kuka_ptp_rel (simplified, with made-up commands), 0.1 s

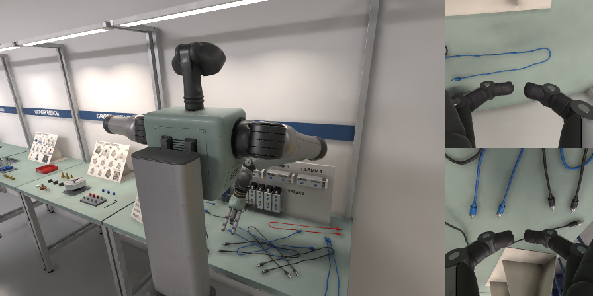R joints 72 21 -111 115 -56 -20 -17, 306 13 91, -11 25 -96, -97 -24 5, 11, tips 0 -15 129, 23 103 129, 0 13 131, -23 101 131. L joints 80 79 -91 98 -75 -3 -2, 457 501 203, 6 -3 -100, 34 94 0, 11, tips 0 15 129, 23 -101 130, 0 -14 131, -23 -101 130. Torso joints 922. Base. Camera -594 -458 793, 83 47 -31, 48 -88 -5

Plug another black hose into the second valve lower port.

R: PTP_REL {A1 0.51, A2 -0.51, A3 -0.36, A4 0.90, A5 -0.85, A6 0.65, A7 -1.99}
R: GRIP(10.7)
L: GRIP(11.2)
